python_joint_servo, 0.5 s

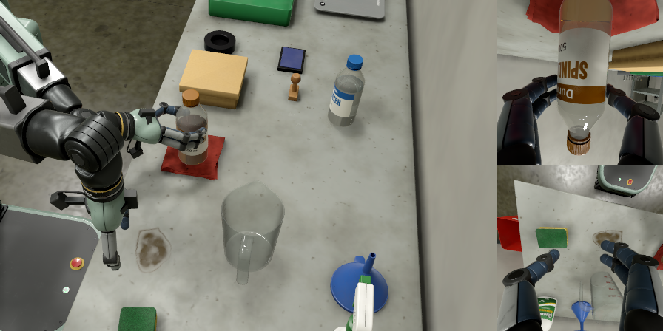R joints 19 107 152 1 -107 -123, 566 -348 183, 0 1 -100, -25 97 1, 61, tips 0 -40 146, 12 38 147, -12 39 147. L joints -37 81 52 -72 -71 3, 608 27 109, 76 56 -34, -60 80 -1, 62, tips 0 42 145, 12 -38 147, -12 -36 147. Torso joints 653. Camera 824 -842 991, -6 66 -75, 99 16 6
right.servo_j([0.336, 1.863, 0.152, 0.013, -1.869, -2.151])
right.gripper.move(0.061)
right.move_thumb(0.000, -0.040, 0.146)
right.move_index(0.012, 0.038, 0.147)
right.move_middle(-0.012, 0.039, 0.147)
left.servo_j([-0.641, 1.422, 0.052, -1.251, -1.246, 0.050])
left.gripper.move(0.062)
left.move_thumb(0.000, 0.042, 0.145)
left.move_index(0.012, -0.038, 0.147)
left.move_middle(-0.012, -0.036, 0.147)
torso.move(0.653)

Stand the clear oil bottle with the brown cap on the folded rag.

right.move_index(0.012, 0.039, 0.147)
left.servo_j([-0.641, 1.422, 0.052, -1.251, -1.246, 0.051])
left.gripper.move(0.087)
left.move_thumb(0.000, 0.051, 0.145)
left.move_index(0.012, -0.050, 0.147)
left.move_middle(-0.012, -0.051, 0.147)
